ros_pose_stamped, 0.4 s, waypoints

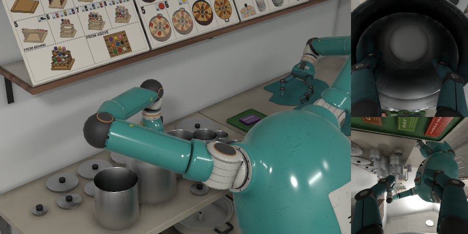R 343 -442 187, -21 79 -58, -97 -26 -1, 62, tips 0 -40 145, 12 39 147, -12 39 147. L 435 173 133, 0 0 -100, 100 0 0, 106, tips 0 59 148, 12 -65 148, -12 -64 149. Base. Camera -751 1185 1110, 64 -60 -47, -68 -73 1
right_pose: {position: {x: 0.3425, y: -0.4419, z: 0.1871}, orientation: {x: -0.706, y: 0.539, z: 0.364, w: 0.283}}
right_gripper: {position: 0.0624}
right_thumb: {thumb_x: 0.0000, thumb_y: -0.0401, thumb_z: 0.1451}
right_index: {index_x: 0.0115, index_y: 0.0394, index_z: 0.1468}
right_middle: {middle_x: -0.0115, middle_y: 0.0395, middle_z: 0.1465}
left_pose: {position: {x: 0.4349, y: 0.1733, z: 0.1330}, orientation: {x: -0.708, y: -0.706, z: 0.001, w: 0.000}}
left_gripper: {position: 0.1062}
left_thumb: {thumb_x: 0.0000, thumb_y: 0.0591, thumb_z: 0.1484}
left_index: {index_x: 0.0115, index_y: -0.0648, index_z: 0.1482}
left_middle: {middle_x: -0.0115, middle_y: -0.0636, middle_z: 0.1486}
base: {forward: 0.0000, left: 0.0000, turn_left: 0.000}

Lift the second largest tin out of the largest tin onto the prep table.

right_gripper: {position: 0.0622}
right_thumb: {thumb_x: 0.0000, thumb_y: -0.0406, thumb_z: 0.1455}
right_middle: {middle_x: -0.0115, middle_y: 0.0399, middle_z: 0.1465}
left_pose: {position: {x: 0.4348, y: 0.1733, z: 0.1362}, orientation: {x: -0.708, y: -0.706, z: 0.001, w: 0.000}}
left_gripper: {position: 0.1261}
left_thumb: {thumb_x: 0.0000, thumb_y: 0.0813, thumb_z: 0.1400}
left_index: {index_x: 0.0115, index_y: -0.0840, index_z: 0.1406}
left_middle: {middle_x: -0.0115, middle_y: -0.0834, middle_z: 0.1419}
